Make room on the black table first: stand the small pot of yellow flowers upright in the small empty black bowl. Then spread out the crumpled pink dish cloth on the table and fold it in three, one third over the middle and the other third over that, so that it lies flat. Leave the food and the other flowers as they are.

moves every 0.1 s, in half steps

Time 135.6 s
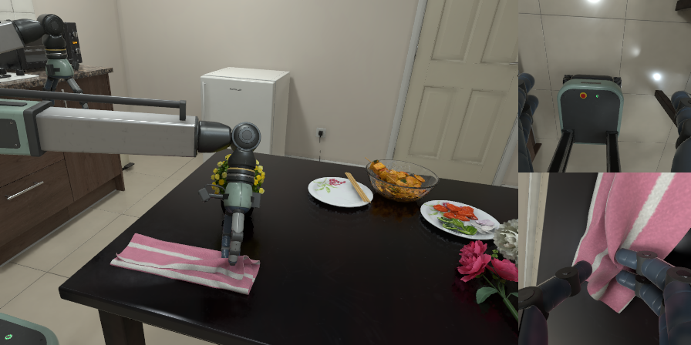C525 R491611385493583445485554583027t500477645i512521647m488521646e470558415 L342572529500600500596500472126t500575645i512426647m488426647e326517511

Ri500504500
R498488500504502499500
R500478502509506498500
R500464502515510495500
R500458502518512493500
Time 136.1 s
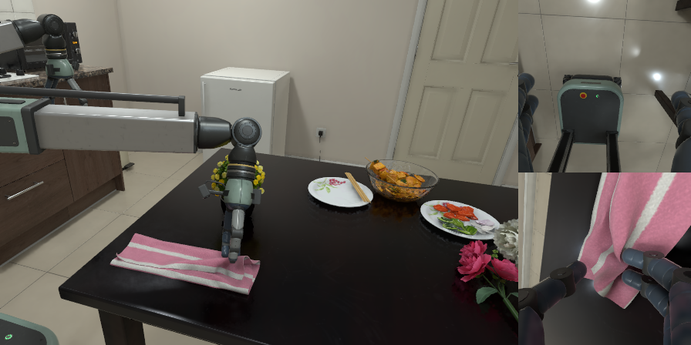C525 R491608384492585449487550586034t500474645i512525647m488525646e470554413 L342572529500600500596500472126t500575645i512426647m488426647e326517511

R500460502522514492500
R498468502524516493500
R498476498526518491500
R499486494528520492500
R500490492533520490500
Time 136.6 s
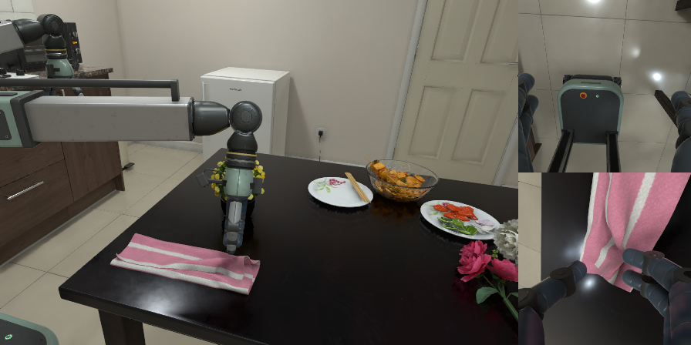C525 R491602385493594465501535594034t500474645i512525647m488525646e470545404 L342572529500600500596500472126t500575645i512426647m488426647e326517511

R500492490535522489500
R500494492535522489500
R500496492533522488500
R499496494529520490500
R497496493524516491500
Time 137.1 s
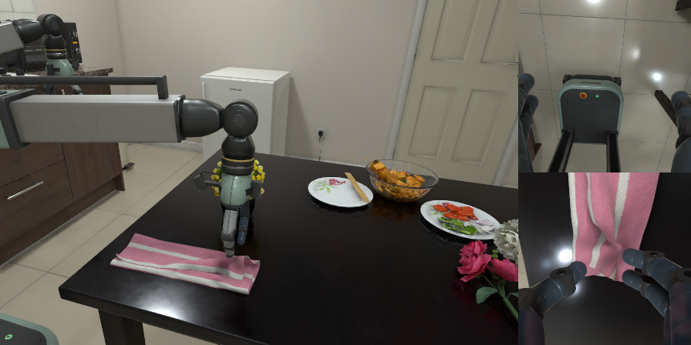C525 R491602383497599490518511598034t500474645i512525647m488525646e468542390 L342572529500600500596500472126t500575645i512426647m488426647e326517511

R499494494520512494500
R499496496515508495500
R498496498509506498500
hold
hold
